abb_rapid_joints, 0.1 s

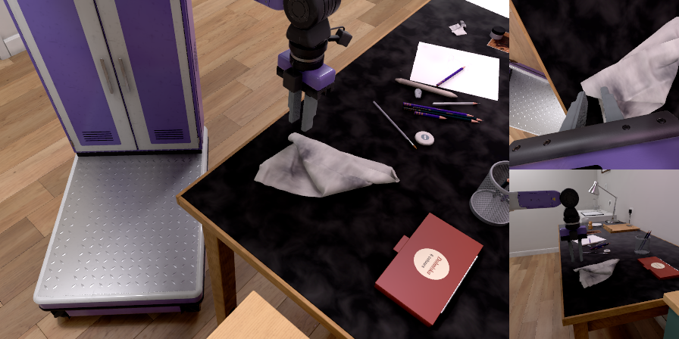R joints 37 -70 -87 97 -71 -87 97, 269 517 815, 4 2 -100, 78 62 4, 26. Torso joints 407. Camera 920 382 1436, -64 4 -77, 5 100 1
MoveAbsJ [36.9,-69.6,-87.3,96.8,-70.5,-87.4,97.4], vmax, fine, tool0;
g_MoveTo 26.3;
Set_torso [406.8];

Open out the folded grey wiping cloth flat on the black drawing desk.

MoveAbsJ [36.4,-70.0,-86.3,96.0,-71.4,-85.8,106.8], vmax, fine, tool0;
